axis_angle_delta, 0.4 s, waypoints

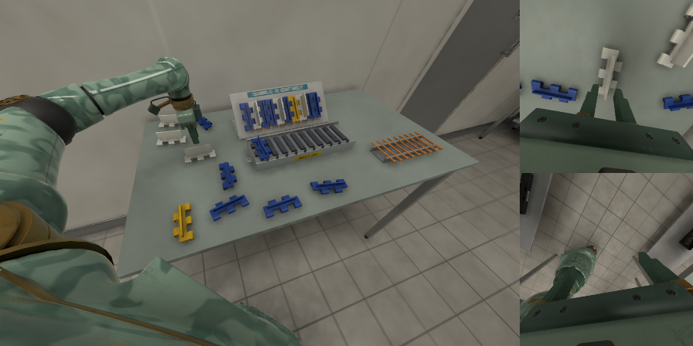R 382 -457 1100, 1 0 -100, 0 -100 0, 110. L 509 470 951, 1 -1 -100, 73 68 0, 28. Base. Head 26 49. Camera 149 34 1339, 60 29 -75, 44 -90 0

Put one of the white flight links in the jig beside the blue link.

right position: 0.0 0.0 0.0
left position: -0.3 0.6 -0.4; rotation: 0.05 -0.03 1.00 2.2
base: 0.0 0.0 0.0
